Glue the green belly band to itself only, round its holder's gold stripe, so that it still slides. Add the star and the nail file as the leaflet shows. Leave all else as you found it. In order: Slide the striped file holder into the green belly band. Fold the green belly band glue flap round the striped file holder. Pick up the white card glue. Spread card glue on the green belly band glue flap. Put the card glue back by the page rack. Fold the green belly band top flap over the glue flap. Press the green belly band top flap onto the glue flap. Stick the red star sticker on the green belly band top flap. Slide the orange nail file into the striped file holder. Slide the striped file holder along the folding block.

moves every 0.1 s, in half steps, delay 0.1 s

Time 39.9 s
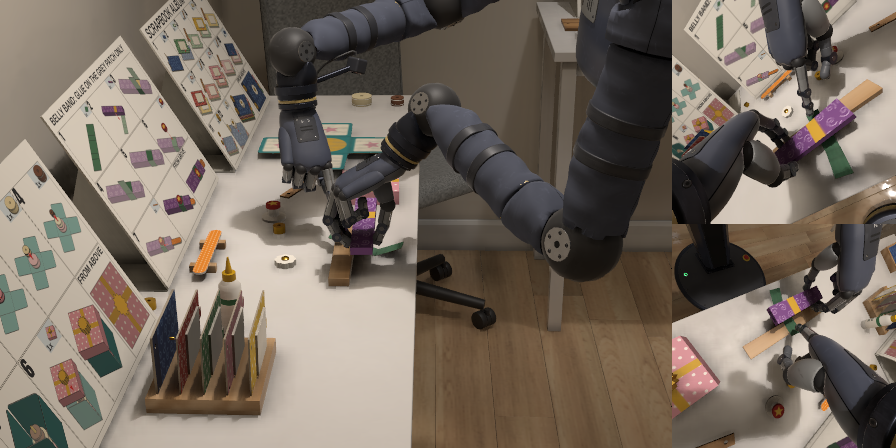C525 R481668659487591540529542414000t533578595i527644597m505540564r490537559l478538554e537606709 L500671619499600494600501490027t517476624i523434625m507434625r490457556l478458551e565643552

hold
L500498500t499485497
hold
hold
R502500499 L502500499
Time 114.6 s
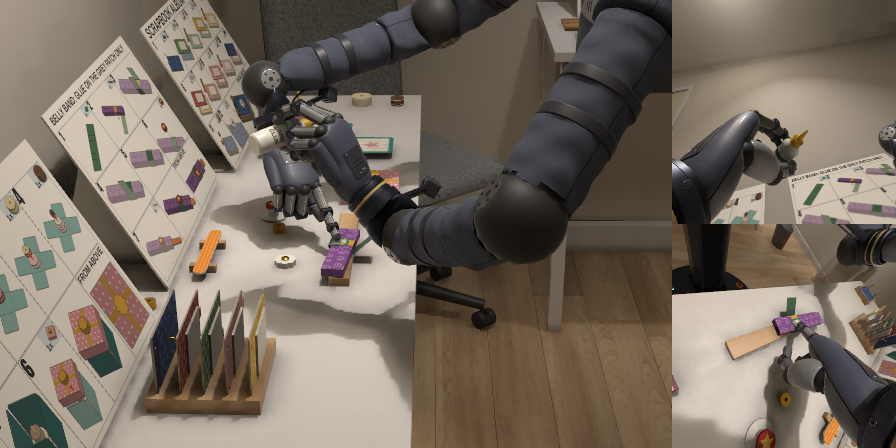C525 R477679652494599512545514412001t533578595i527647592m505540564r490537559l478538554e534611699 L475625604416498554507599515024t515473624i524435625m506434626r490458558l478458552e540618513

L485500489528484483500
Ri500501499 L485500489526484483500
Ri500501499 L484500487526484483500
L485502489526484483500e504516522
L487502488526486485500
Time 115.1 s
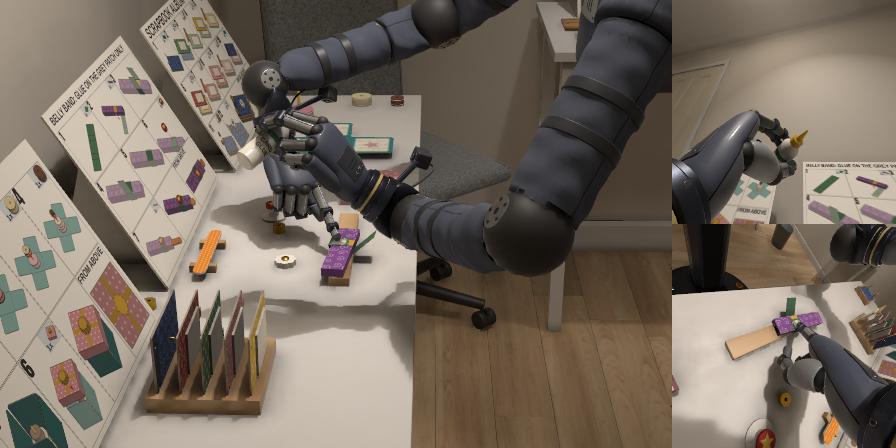C525 R477679652494599512545513411001t533578595i527647593m505540564r490537559l478538554e534611699 L470625600409500541519590541024t515473624i524435625m506434626r490458558l478458552e543624519

Ri500500499 L489504487527484487500
L490506487528482489500
L491506488527480492500
Ri500501499 L489510489527480492500
Ri500501499 L489514487527480492500
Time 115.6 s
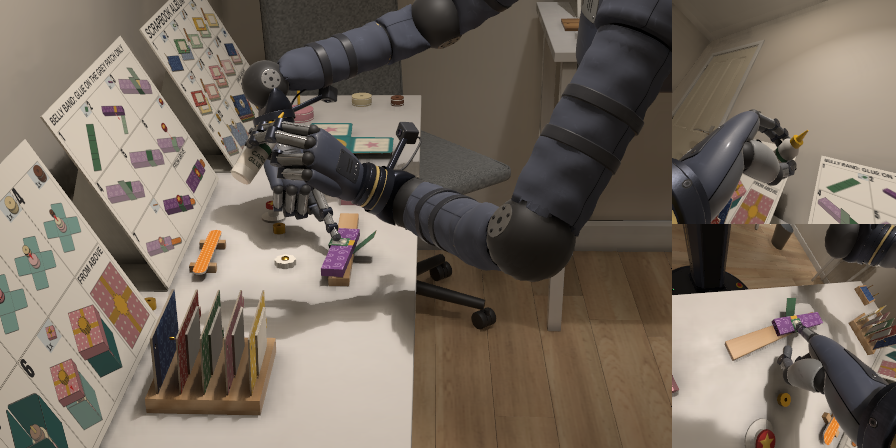C525 R477679652494599512545513411000t533578595i527646594m505540564r490537559l478538554e534611699 L467627596403501526518574565024t515473624i524435625m506434626r490458558l478458552e546630528

L490518485529480491500
Ri501500499 L490518485529482491500e505514535
L490518485527482492500e503512535
L489520483527480492500e504512537
Ri500501499 L490524485527480492500
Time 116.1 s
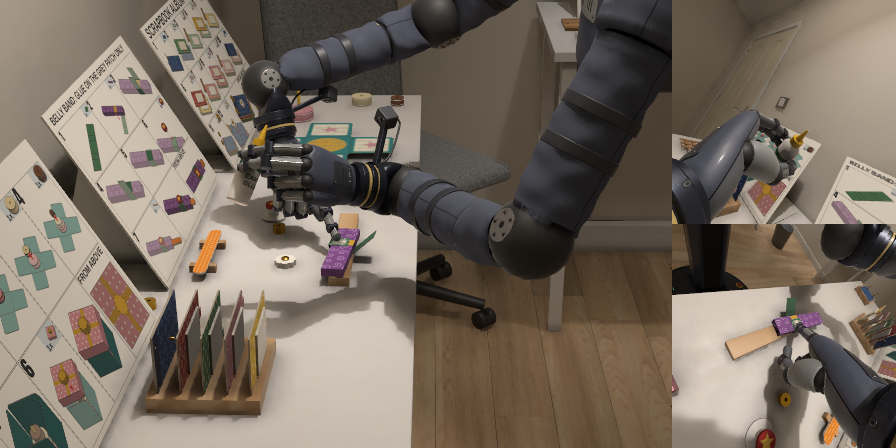C525 R477679652494599512545513411000t533578595i527646594m505540564r490537559l478538554e534611699 L464633591400504509510553584024t515473624i524435625m506434626r490458558l478458552e547635538

Ri500501499 L490522487527480492500
L492522486527480492500
Ri500501499 L492524484527480492500
L492526484524478490500
Ri499501499 L494526485524476490500
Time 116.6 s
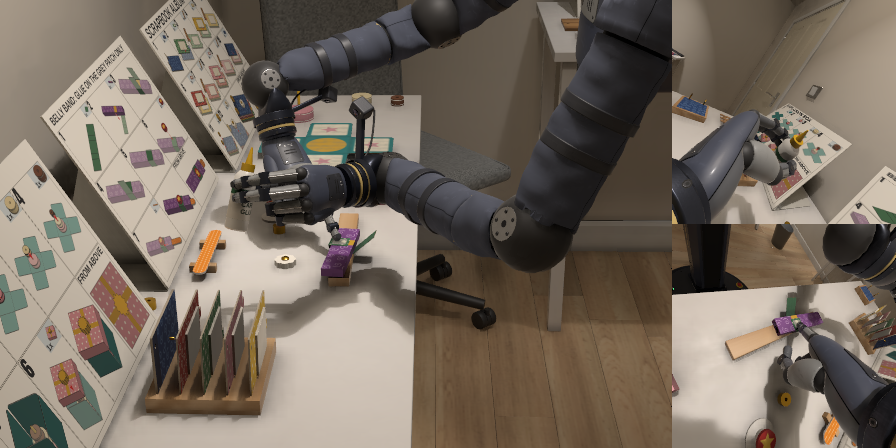C525 R477679652494599512545513411001t533578595i527647593m505540564r490537559l478538554e534611699 L461640586401512491495530595024t515473624i524435625m506434626r490458558l478458552e549637548

L494528485523476493500
L495532483522476491500
Ri501500500 L497536482522474491500e495498536
L497538482522474491500e493496537
L495540483523476493500e493494537
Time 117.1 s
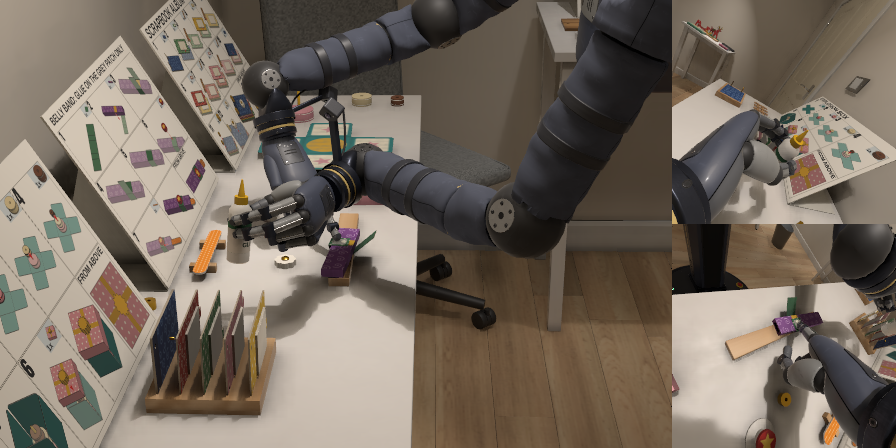C525 R477679652494599512545514412001t533578595i527648592m505540564r490537559l478538554e534611699 L460649581407523472474511596024t515473624i524435625m506434626r490458558l478458552e549637559

L493548483521478494500e494494535
L491554482517482493500e486490525
L489552487510490494500e477486513
L486546492e475486508
L488536496e481490505
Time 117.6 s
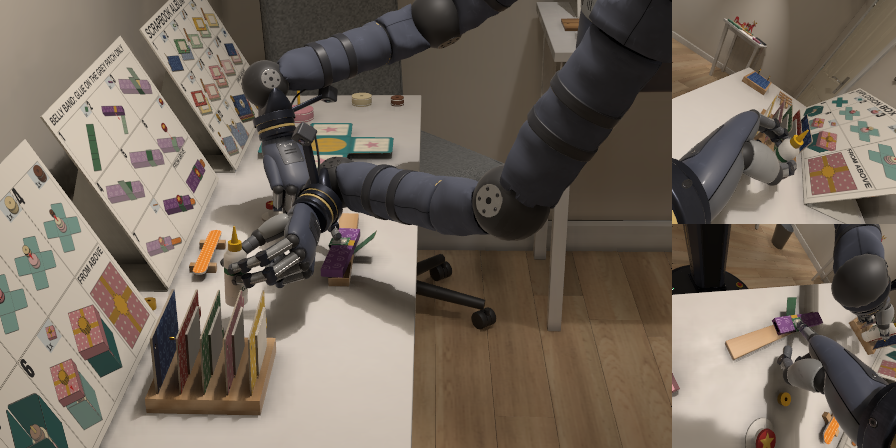C525 R477679652494599512545514412001t533578595i528648592m505540564r490537559l478538554e534611699 L458663577412531464462500592024t515473624i524435625m506434626r490458558l478458552e544634565

L492524497500500500500e486492503
L495516498e488494503
L497516499e490494502
L497514499e492494501
L499512498e494496500
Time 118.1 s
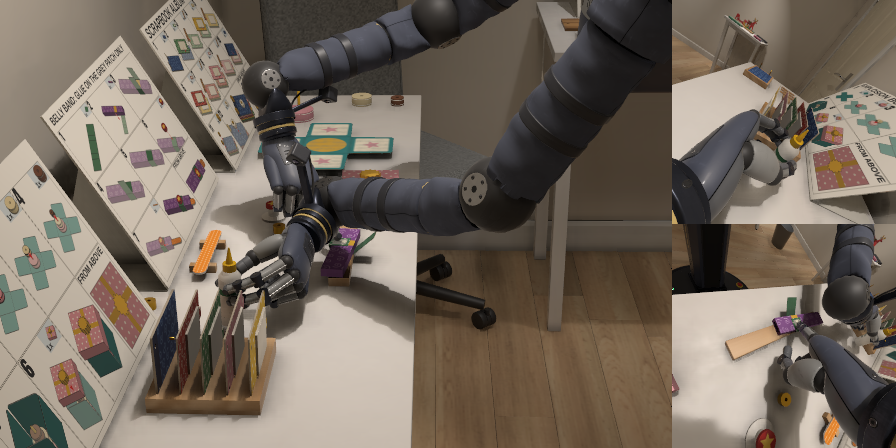C525 R477679652494599512545514412001t533578595i528648592m505540564r490537559l478538554e534611699 L456668576412530463462500592024t515473624i524435625m506434626r490458558l478458552e541632566

L502508499e496498500
hold
hold
hold
L500504500
L500508500
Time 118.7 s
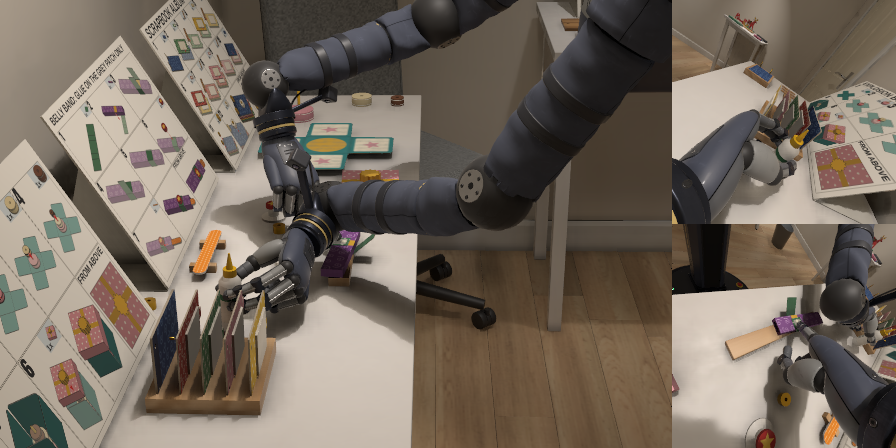C525 R477679652494599512545514412001t533578595i528648592m505540564r490537559l478538554e534611699 L456670576412531464462500592024t515473624i524435625m506434626r490458558l478458552e541632566

hold
hold
Le494498496
hold
hold
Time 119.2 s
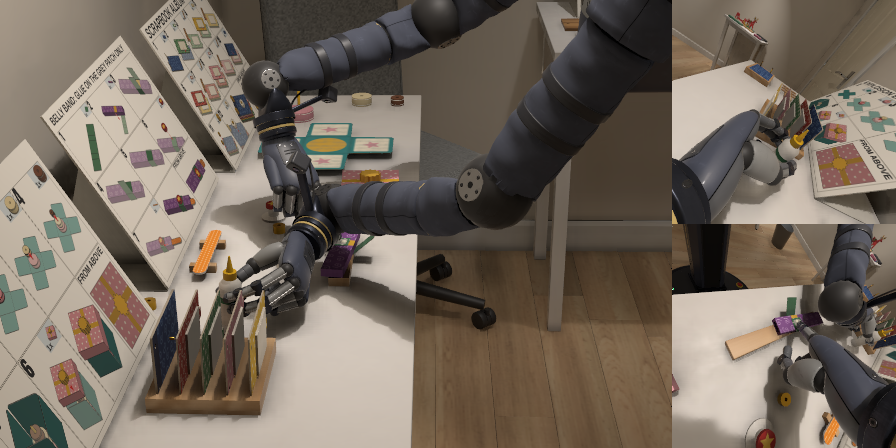C525 R477679652494599512545514412001t533578595i528648592m505540564r490537559l478538554e534611699 L456671576412531464462500592024t515473624i524435625m506434626r490458558l478458552e540632566

Lt500494499i499502500m500504499
Lt500498500i500501500m500501500
Lt500501500i500499500m500499500
Lt500502500i500498500m500498500
Lt500503500i500496500m500497500
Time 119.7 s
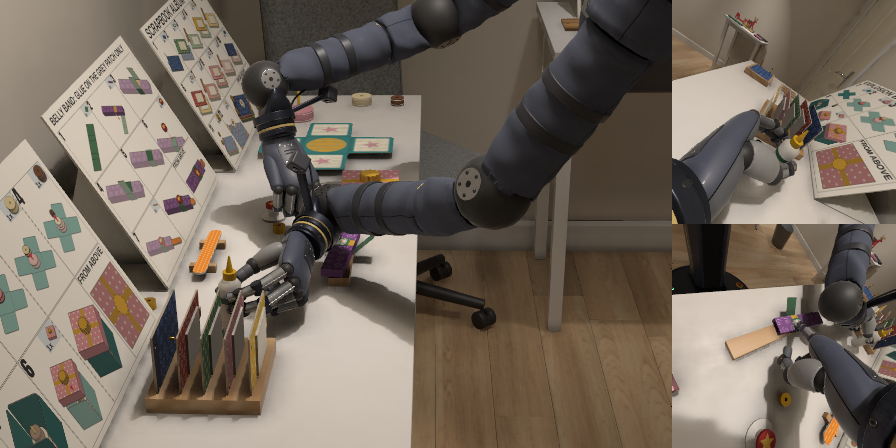C525 R477679652494599512545514412001t533578595i528648592m505540564r490537559l478538554e534611699 L456671576412531464462500592027t514475625i523434625m506432626r490458558l478458552e540632566

Lt500504500i500495500m500496500
Lt500510500i500490500m500490500r500502503l500501502
Lt501508500r500503504l501503503
Li500494500r500501506l500501503
Ll500500502
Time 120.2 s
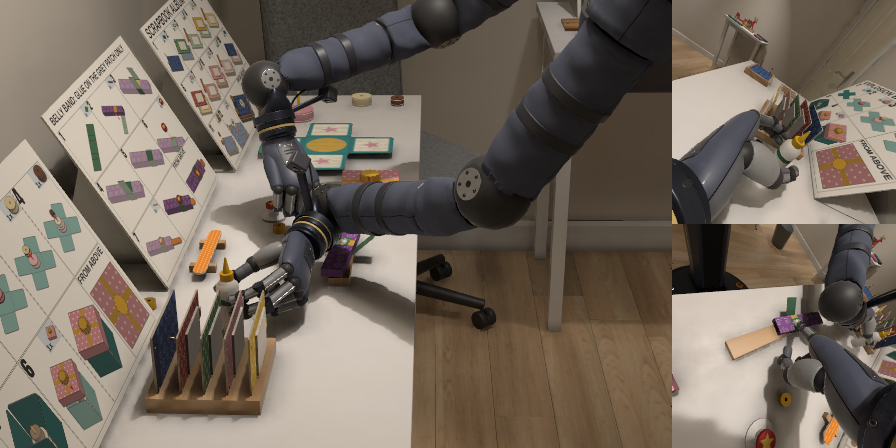C525 R477679652494599512545514412001t533578595i528648592m505540564r490537559l478538554e534611699 L456671576412531464462500592046t515484625i523423625m506422626r490460561l478461555e540632566

Lr500499503l500500502
Lr500500502
Lr500500502l500500502
Ll501500502
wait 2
L505500502l500500501
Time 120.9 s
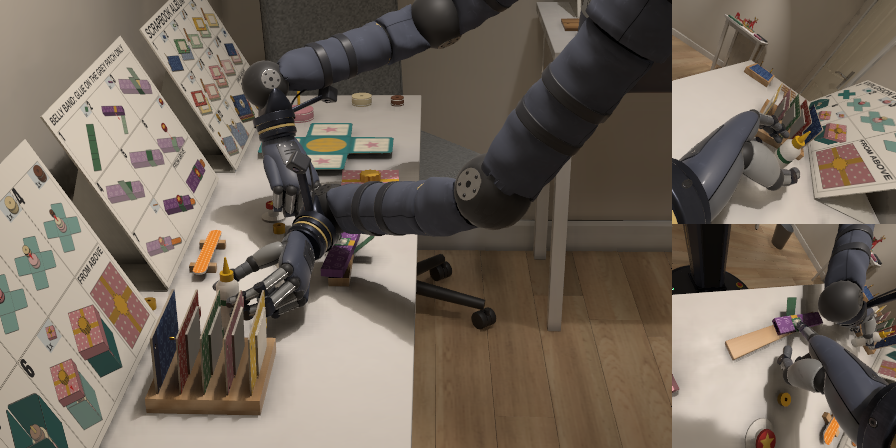C525 R477679652494599512545514412001t533578595i528648592m505540564r490537559l478538554e534611699 L456671576412531464462500592049t515485625i523422625m506421626r490460566l479461559e540632566

L510500505
L520496507
L528494511
L536492514
L538488515e531518496
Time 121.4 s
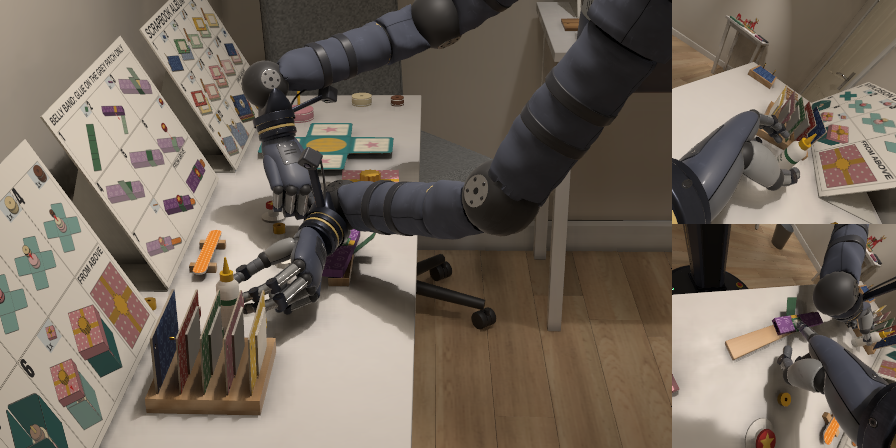C525 R477679652494599512545514412001t533578595i528648592m505540564r490537559l478538554e534611699 L462669579412531464462500592049t515485625i523422625m506421626r490460566l478461559e544634564

L538482515499504503500
L536476514499506503500
L532468511499508503500e529516480
L528462511499508503500e533516485
L520462507500506504500e531514492
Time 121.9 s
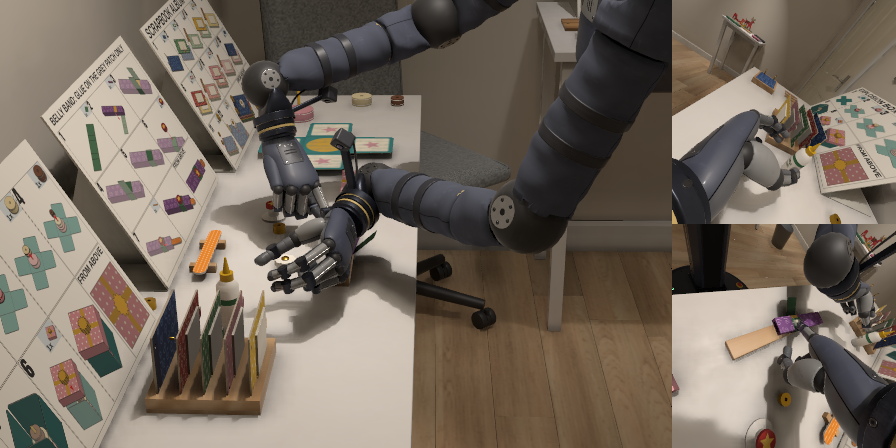C525 R477679652494599512545514412001t533578595i528648592m505540564r490537559l478538554e534611699 L471662583410530469467500595049t515485625i523422625m506421626r490460566l478461559e552639560

L515466505500504504500e525512499
L509476505499504503500e520508503
L505484502e514504503
Le506502504
L500498500
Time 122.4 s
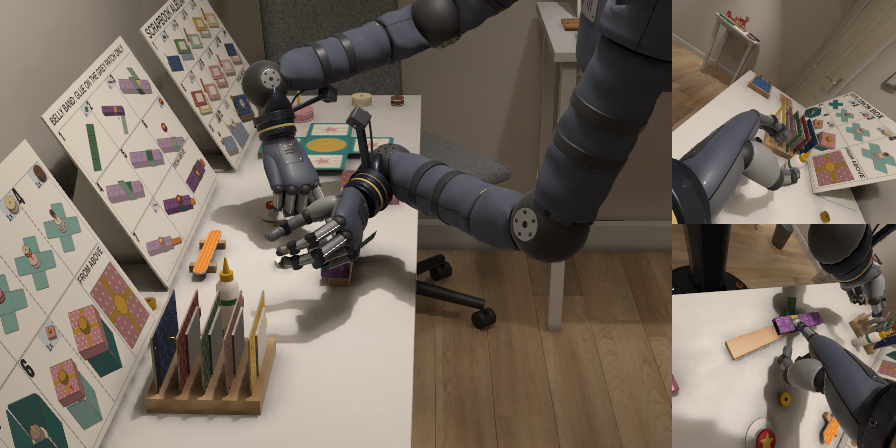C525 R477679652494599512545514412001t533578595i528648592m505540564r490537559l478538554e534611699 L474656583408528471470500595049t515485625i523422625m506421626r490460566l478461559e557641560

hold
hold
hold
L500498500499500503500
L494490502498504507500
L487480505499508513500e502502495
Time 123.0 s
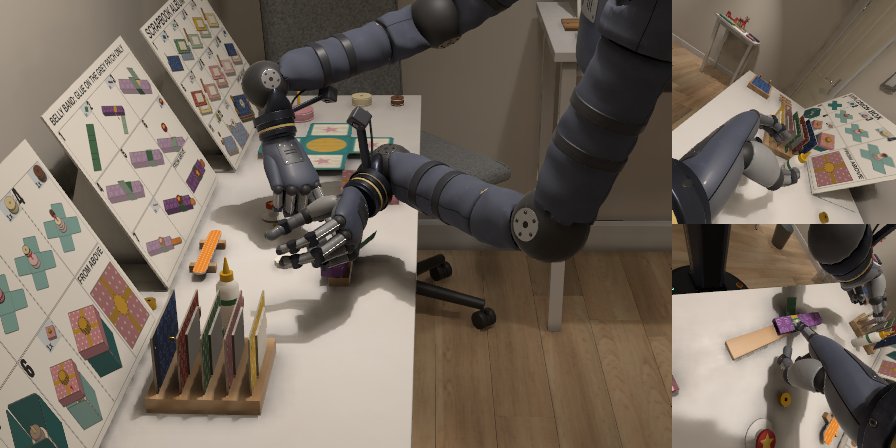C525 R477679652494599512545514412001t533578595i528648592m505540564r490537559l478538554e534611699 L473655584407525472471500596049t515485625i523422625m506421626r490460566l478461559e557641560

L480470508500514522500e504502494
L477460513500518528500e507502491
L474448517499522535500e506502487
L473438524496528540500e507504484
L476426531495534543500e508504482
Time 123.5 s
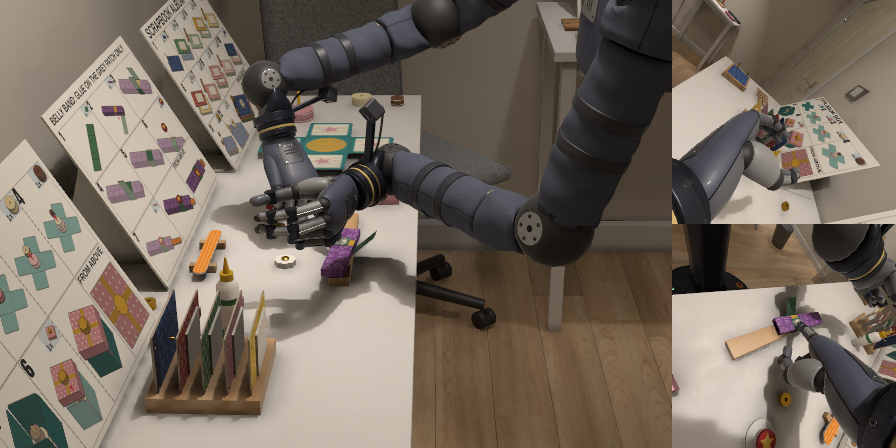C525 R477679652494599512545514412001t533578595i528648592m505540564r490537559l478538554e534611699 L466642589401498490490496599049t515485625i523422625m506421626r490460566l478461559e558641558

L484416541494540545500e509504479
L492412550491544549500e511502479
L504410561487550548500e510502477
L517410571480554547500e513502473
L531416580474558544500e512504471
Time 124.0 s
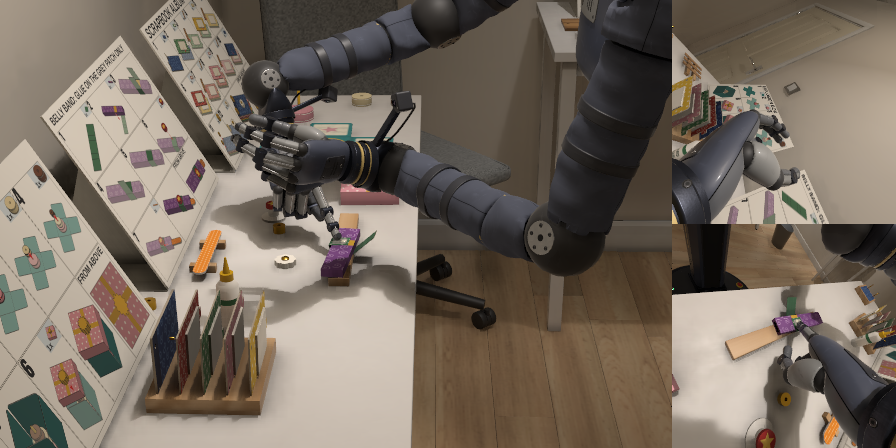C525 R477679652494599512545514412001t533578595i528648592m505540564r490537559l478538554e534611699 L466616605415459533532511594049t515485625i523422625m506421626r490460566l478461559e561642552

L544430586470560540500e512502471
L555448590464560534500e512502470
L564466593457558528500e512500470
L568492591450554522500e512500470
L567516583446548515500e513498467
